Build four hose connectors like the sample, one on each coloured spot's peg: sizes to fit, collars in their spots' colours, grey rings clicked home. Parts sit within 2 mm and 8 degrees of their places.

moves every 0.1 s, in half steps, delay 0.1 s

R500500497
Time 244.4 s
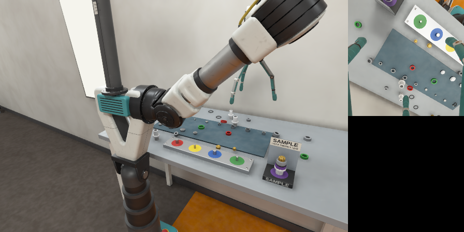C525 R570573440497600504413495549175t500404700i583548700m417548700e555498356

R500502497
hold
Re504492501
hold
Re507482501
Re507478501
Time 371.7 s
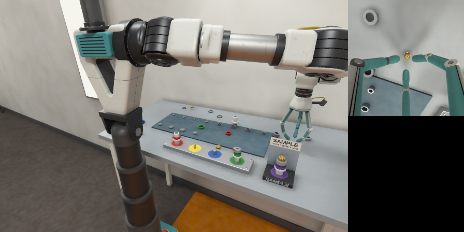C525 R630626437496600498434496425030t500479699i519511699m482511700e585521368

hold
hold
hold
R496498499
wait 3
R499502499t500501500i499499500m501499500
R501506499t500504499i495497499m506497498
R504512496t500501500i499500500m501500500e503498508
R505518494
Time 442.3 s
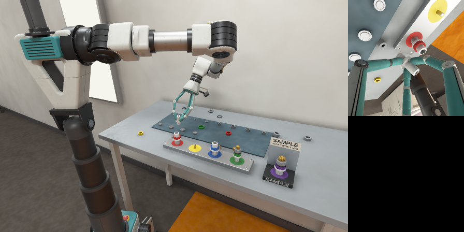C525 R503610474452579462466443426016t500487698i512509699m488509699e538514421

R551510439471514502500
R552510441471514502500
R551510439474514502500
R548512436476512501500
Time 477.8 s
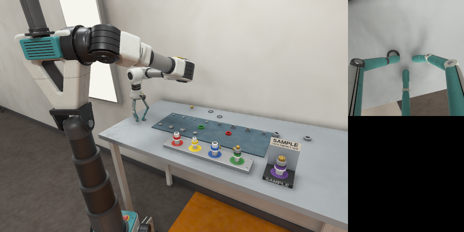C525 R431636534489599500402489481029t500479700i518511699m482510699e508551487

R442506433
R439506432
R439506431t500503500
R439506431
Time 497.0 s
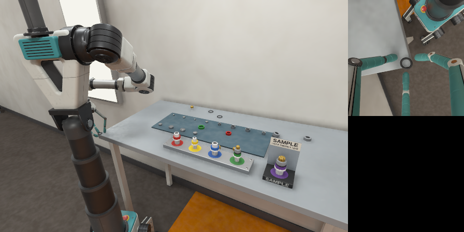C525 R379638501511599505403512481042t500473700i524514699m476514700e457568506

R509500500
R512500501
R512500501
R512500501
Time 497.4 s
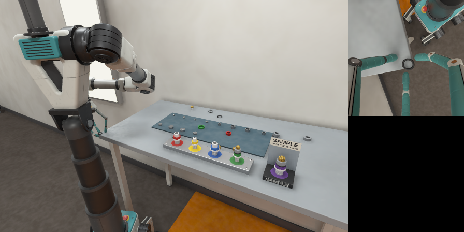C525 R380638501511599505403512481042t500473700i524514699m476514700e458568506

R509500500
hold
R504500500
hold
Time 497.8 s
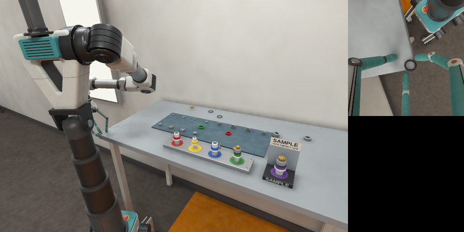C525 R381638501511599505403512481042t500473700i524514699m476514700e460567506

hold
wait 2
R502498495
hold
hold
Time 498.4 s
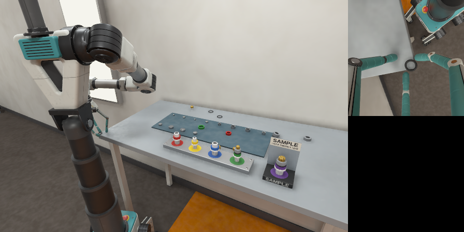C525 R381638502511599505403512481042t500473700i524514699m476514700e460567506

hold
Rt500504499i498499500m504498499
R502500499t500506499i496498500m505497499
Rt500505500i496498500m505497500
Ri496498500
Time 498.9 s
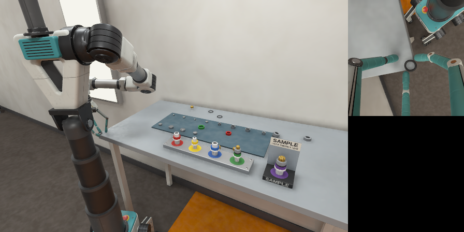C525 R381638501511599505403512481036t500476699i522513699m479512699e460567506

Rt500502500i497498499m504498499
Rt500505498i492495497m508495497
Rt500501500i498498500m502499500
Rt500498501
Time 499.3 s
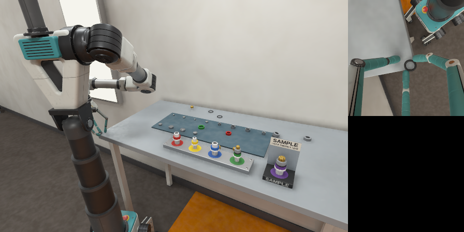C525 R381638501511599505403512481029t500481699i519511699m481511699e460567506

Ri499500501
Rt500499500i498499501
hold
Ri498499500
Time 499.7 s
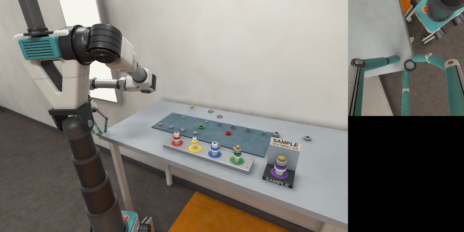C525 R381638501511599505403512481030t500479700i519511700m481511700e460567506

hold
hold
R504500498i498499499m502499499
R504496498
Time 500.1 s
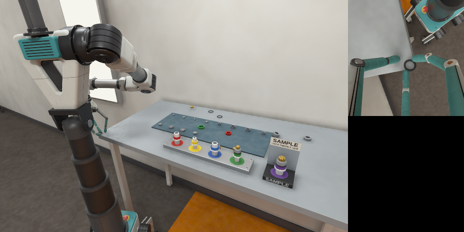C525 R381638501511599505403512481030t500479699i519511700m481511700e460567506

R504492498i497499499
R506488499
R512486498m502500500
R521486500
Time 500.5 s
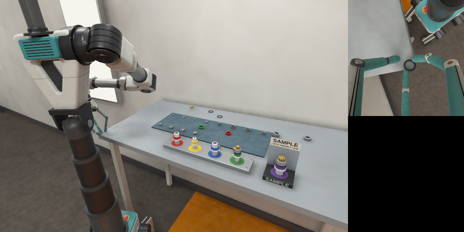C525 R381636501511599505403512481029t500479699i518511699m481510699e460567506

R526488502m503500500
R528490506i498499500
R527492504m503500499
R527492504
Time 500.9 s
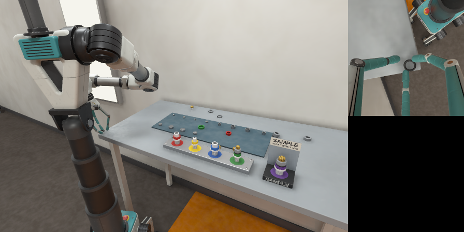C525 R385635502511599505403512481029t500479699i518510700m482510700e463566506

R524492503
R522492502i497499499
R516494501
R511496499
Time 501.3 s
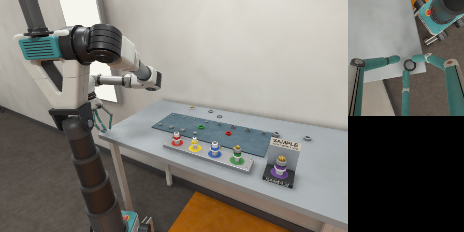C525 R389633503511599505403512481029t500479699i519510700m482511699e467564506

Ri497500499
hold
hold
R508498498500498500500
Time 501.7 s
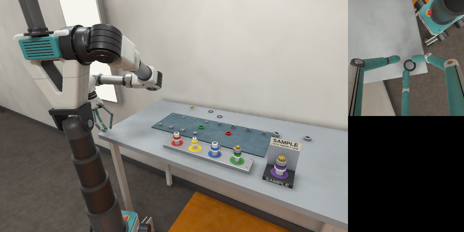C525 R390633503511599505403512481029t500479699i518510699m482511699e468564506

R517494498500496500500
R528490497500494500500i497501500
R540486495500492500500e529480503
R554482494500492500500m503499500
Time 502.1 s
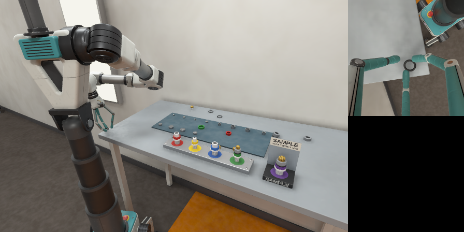C525 R392632503511599505403512479030t500479699i518511700m482511699e470563506

R567476494500492500500
R583468495500492500500
R596462494500490500500i497499499
R605458494500490500500
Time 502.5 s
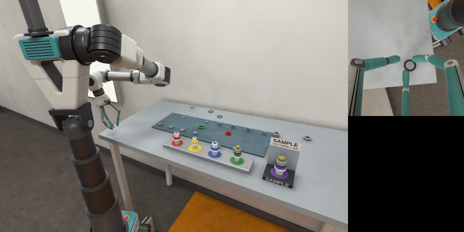C525 R403628503511599506404512475030t500479699i518511700m482510700e480559504

R608456495499490498500m504500499
R609458492499490498500
R610458490499488498500
R611462482500488500500e598442441
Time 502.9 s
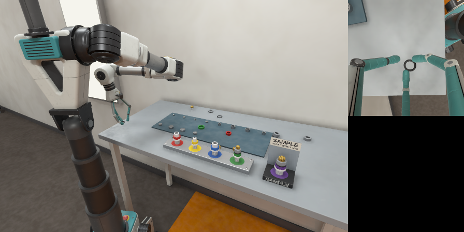C525 R421621502511599506406512469029t500479699i518511700m482511700e497552498

R610464476500488500500e598440433
R609470472502488499500m503499498e594440421
R609476467499488498500
R609482463499488498500i496499499
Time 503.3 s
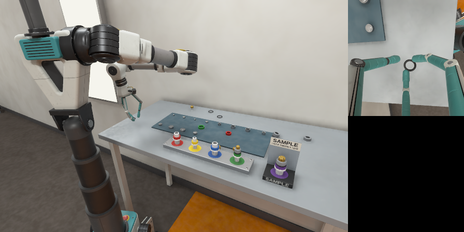C525 R438616499510599507408512462029t500479699i518511700m482510699e513542487

R611488457499488498500
R611490453500488500500m503500500
R610490451500488500500
R609488449500486500500
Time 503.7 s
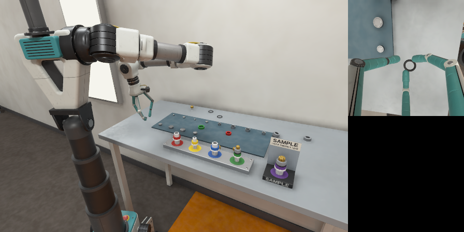C525 R456614493510599508411512456029t500479699i518511700m482510699e528533468

R607488450502486499500
R605488451502486499500
R605488451502488499500
R606488448500488500500
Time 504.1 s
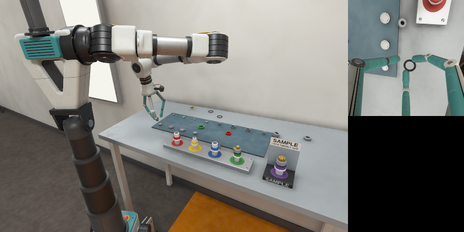C525 R473612485509599509415513450029t500479699i518511700m482511699e537523442

R603490443500488500500
R600494436500488500500m504499500
R593498428500488500500e470428344
R589502424502488499500
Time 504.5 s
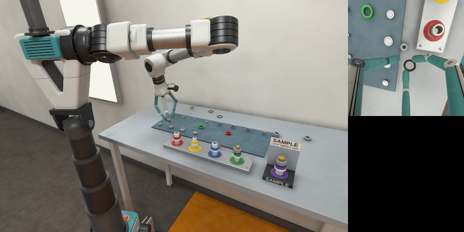C525 R490610476509599509418512444029t500479699i518511700m482510700e537510416

R586504418502488499500
R581508414502488499500m504500499
R579508411500488500500i497499499
R575510411500490500500
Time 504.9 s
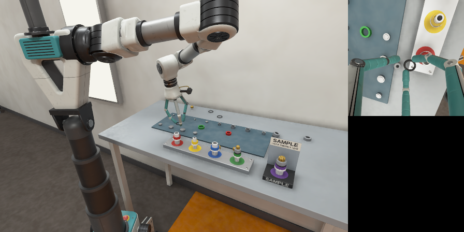C525 R504611464508599510422513439029t500479699i518510700m482510700e530498392

R572510417500490500500m504499498
R563512422500490500500
R556516430499492498500i496499499e453456450
R543520441502492499500
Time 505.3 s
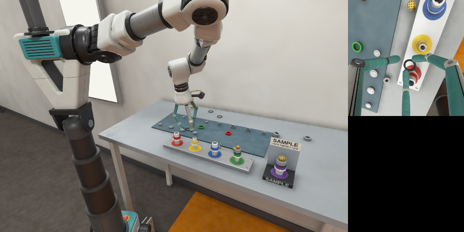C525 R514613451508599511426513434029t500479699i519510699m482510699e520487378

R532524454500492500500m503500499
R522520468500492500500
R514516479i496500499
R510510488500496500500m503500500
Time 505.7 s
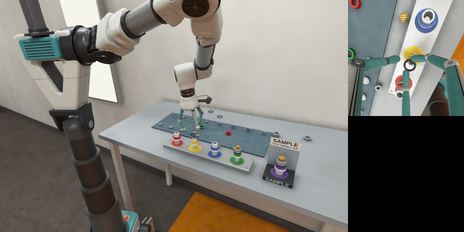C525 R520616444507599511429513431029t500479699i518510699m482510699e515483374

Ri496500499
R503502496
hold
hold
Rm504499499
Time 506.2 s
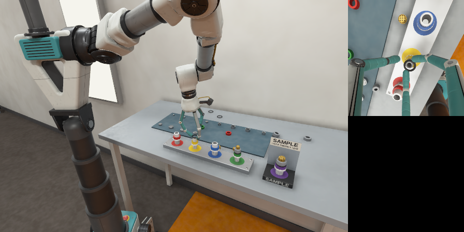C525 R520617443507599511430513430029t500479699i518510699m482511700e515482374

hold
R502502504
hold
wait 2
Ri496500500
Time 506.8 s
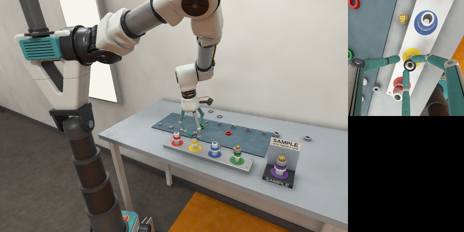C525 R520617443507599511430513430029t500479699i518510699m482511700e515482374

hold
hold
hold
R500502500m505499499
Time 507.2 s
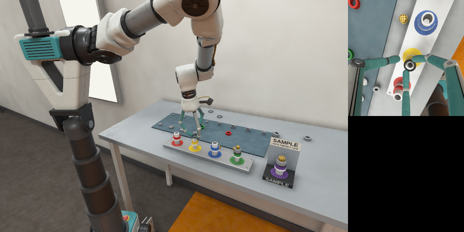C525 R520617443507599511430513430029t500479699i518511700m482511700e515482374

R502504499
R502508499i497499499
R503510496m504499499
R501510497
R502510499i496499498
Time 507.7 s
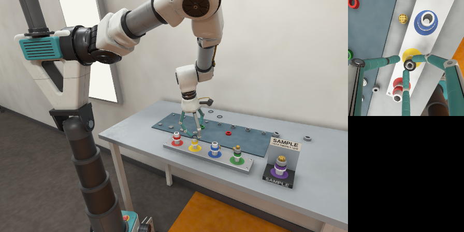C525 R520618443507599511430513430029t500479699i518510700m482510699e516483374

R502512499
R502512499
R502514499
R502514499
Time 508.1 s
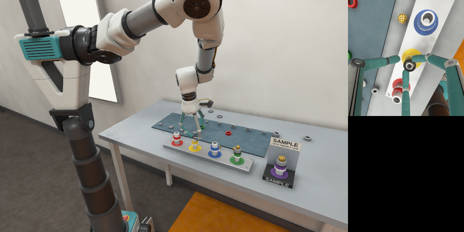C525 R520619443507599511430513430029t500479699i518510699m482510699e517484375

Ri499500500m501500500
R500508500
Ri500500501
Ri500500501m500501500
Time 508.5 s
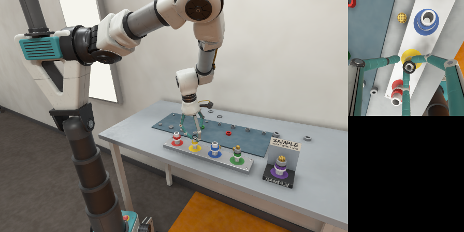C525 R520621443507599511430513430027t500479699i517510699m484510699e517485376

Ri501500500m499501500
Ri501500500m498500500
hold
hold
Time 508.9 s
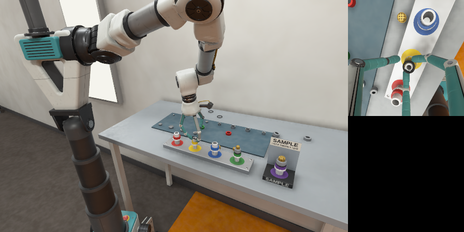C525 R520621443507599511430513430028t500479699i518510699m483510699e518485376

Rt500499500i501501500m499501500
Rt500494500i506504500m494504500
Rt500493500i506504500
hold
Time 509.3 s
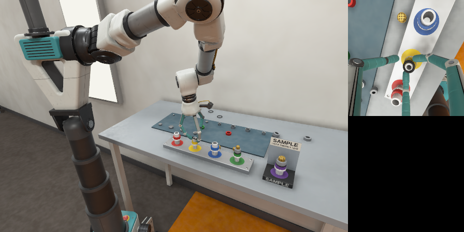C525 R520621443507599511430513430037t500475699i521512699m479512699e518485376

hold
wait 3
R502494499
R502486499
R502472499
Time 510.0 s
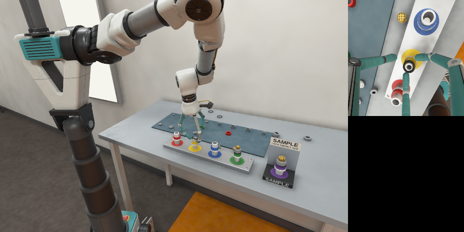C525 R520621443507599511430513430043t500472699i524514699m476514699e518485376

R499462503500502500500
R493452513500508500500
R484450526499516503500t500503500i498499500m502499500
R475464547498524505500t500503499i496497499m504498499
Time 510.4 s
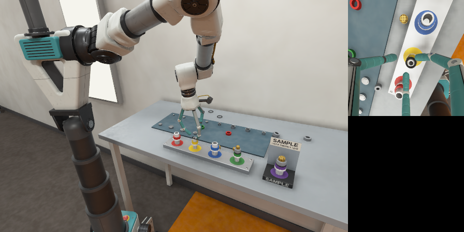C525 R520615444508599511429513431043t500472699i524514699m476514699e515482374

R466482563497530508500t500510498i488493497m512493497
R460498575496536509500t500501500i498499500m501499500
R457506581496540509500t500498501i503502501m497502501
R454508583496542509500
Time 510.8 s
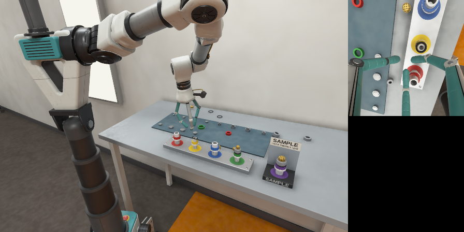C525 R513611453505600508417509445029t500478699i517510698m482510698e520486378

R453510582496544509500
R453514582496546509500
R454518581496546509500
R455530573496546509500
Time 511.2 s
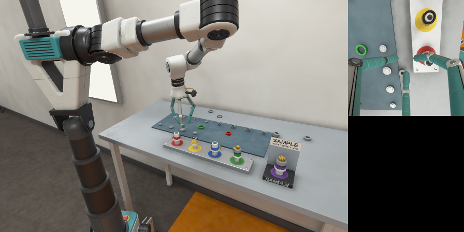C525 R504613466502600505406503466037t500475699i521513699m479513699e530497393

R458544565497544508500
R464554551497542508500
R469558539497538508500
R476554528497534506500
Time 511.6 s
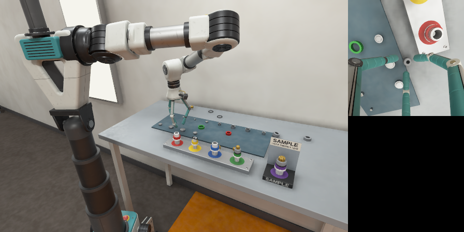C525 R496620476498600503401498490037t500475699i521513699m479513699e536507409

R482548521498528505500
R488536515
R493524508501510502500
R497514504
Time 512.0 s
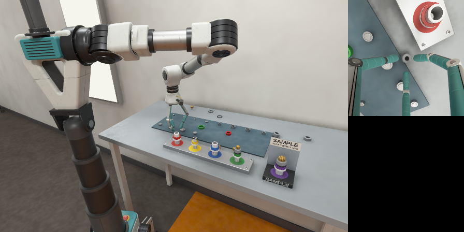C525 R493626480496600502400496504037t500475699i521513699m479513699e538513418

hold
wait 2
R501500497
hold
hold
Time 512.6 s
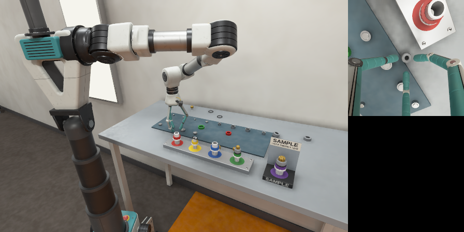C525 R492628481496600502400495506037t500475699i521513699m479513699e538514420

hold
hold
R502500495
hold
hold
R501500497
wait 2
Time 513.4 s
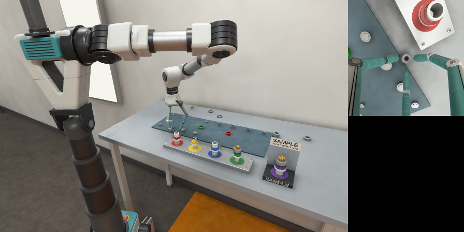C525 R492628480496600502400496506037t500475699i521513699m479513699e538513419

R501500497502492499500
R501500497501484497500
R500502496502476495500
R498502496503472492500
R498502496503468489500
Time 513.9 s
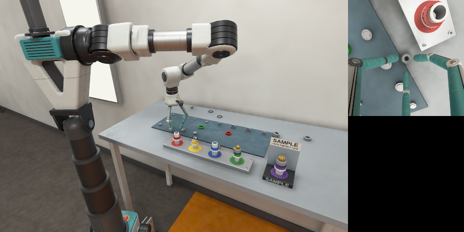C525 R492628480497600503400497499037t500475699i521513699m479513699e538513419

R498502496503466489500
R499502494505462488500
R498502492505460488500
R498502492505458488500
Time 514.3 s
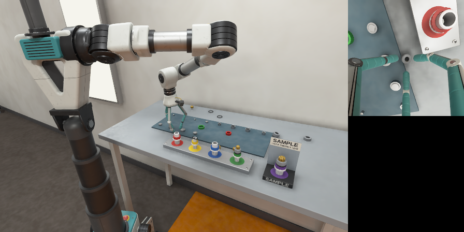C525 R493628480502600504402503480037t500475699i521513699m479513699e538514420

R498502492504456486500
R498502492504454486500
R497502490504452486500
R497502490506452486500
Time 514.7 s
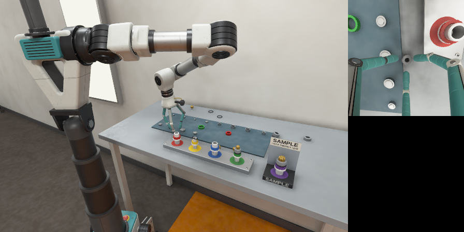C525 R494629480507599508410510458037t500475699i521513699m479513699e538514420

R497502490506452486500
R497502490506454486500
R497502490504454486500
R497502490505454488500
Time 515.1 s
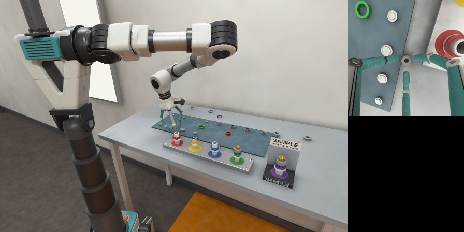C525 R495629480512598514425518436037t500475699i521513699m479513699e538514419

R498502492505456488500
R498502492505458488500
R500504491505460488500
R501502493503464489500
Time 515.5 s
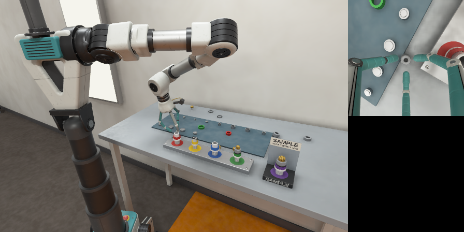C525 R496629480515597519445524420037t500475699i521513699m479513699e538513417

R500502496503466489500
R500502496504470491500
R500502496503474494500
R500502496
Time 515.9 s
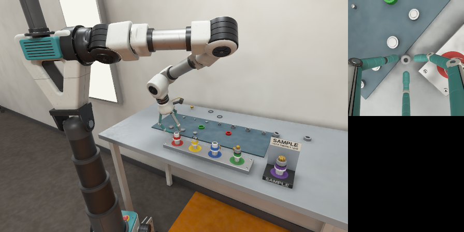C525 R496629480517596524463529412037t500475699i521513699m479513699e537512416

R501502497501490497500
hold
hold
hold
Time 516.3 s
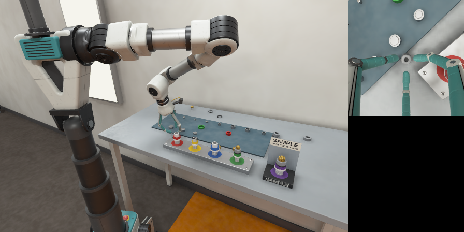C525 R496629481516595526471530409037t500475699i521513699m479513699e537511415

R504502498
R504506498
R504512500
R505518502
R506522503
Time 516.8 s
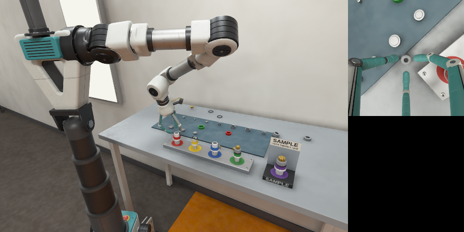C525 R497629481517595526471530409037t500475699i521513699m479513699e537511415

R506526506
R506524506
R506522506
R505516504
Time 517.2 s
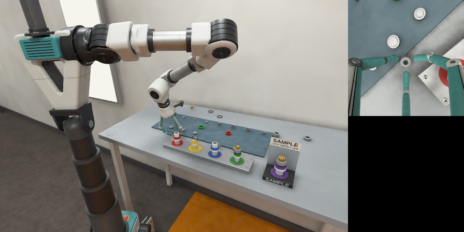C525 R497633482517595526471530409037t500475699i521513699m479513699e538514418

R503512501
hold
hold
hold
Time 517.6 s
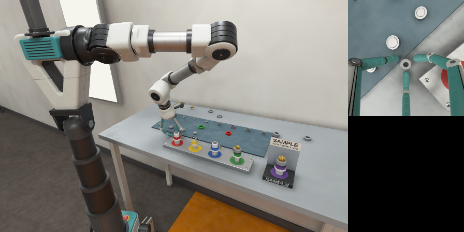C525 R498635483517595526471530409037t500475699i521513699m479513699e538515419

Rt500502500i498499500m501499500
Rt500508500i494496500m506496500
Rt500502500i498498500m502499500
Rt500511497i486492496m514492496
Rt500503500i498499500m502499500
